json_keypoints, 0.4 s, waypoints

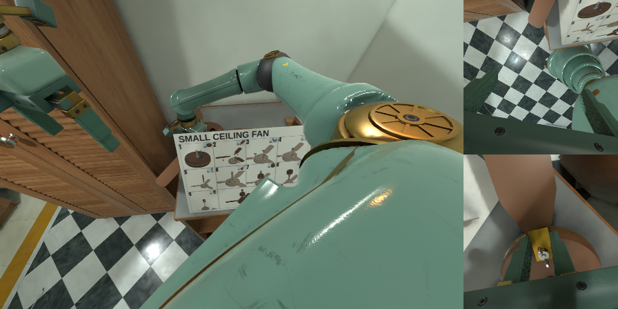R 518 -249 878, 0 0 -100, 97 23 0, 25. L 404 -4 1208, 0 0 -100, -89 -46 0, 110. Base. Head -46 54. Camera 107 -52 1393, 40 -42 -81, -72 -70 0
{"right": {"points": [517.7, -248.9, 997.7, 496.1, -254.2, 877.6, 540.1, -244.0, 877.7]}, "left": {"points": [404.2, -3.8, 1327.9, 346.3, -33.4, 1207.9, 462.1, 25.8, 1208.0]}, "base": [0.0, 0.0, 0.000], "head": [-0.800, 0.950]}

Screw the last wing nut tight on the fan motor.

{"right": {"points": [518.1, -251.0, 999.6, 489.2, -258.6, 879.5, 547.5, -243.9, 879.6]}, "left": {"points": [404.2, -3.7, 1327.9, 346.4, -33.2, 1207.9, 462.1, 25.9, 1208.0]}, "base": [0.0, 0.1, 0.000]}
